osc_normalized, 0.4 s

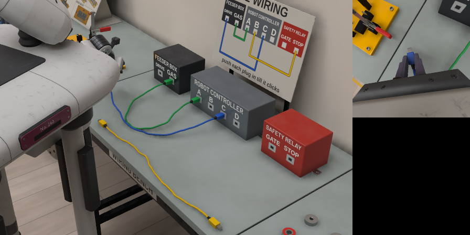R 833 313 80, 53 20 -82, 35 -94 -1, 17. Base. Camera -581 -849 1049, 72 44 -54, 53 -85 0

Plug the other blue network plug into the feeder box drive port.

[0.254, -0.204, -0.001, -0.004, -0.003, -0.466, 1.00, 0.000, 0.000, 0.000]
